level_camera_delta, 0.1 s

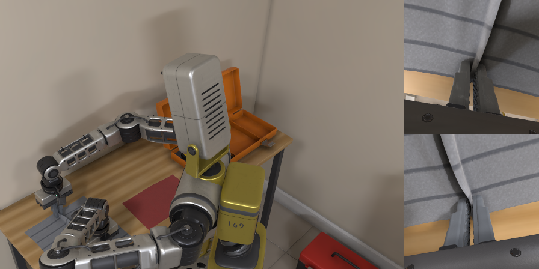R -428 1194 1062, 0 100 0, -68 0 -74, 6. L -249 1194 895, 0 100 -1, 67 1 74, 6. Base. Camera 1208, 4 61 79, 100 -6 0

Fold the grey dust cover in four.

R501504501500501500499 L500503499500500499499 B500500500
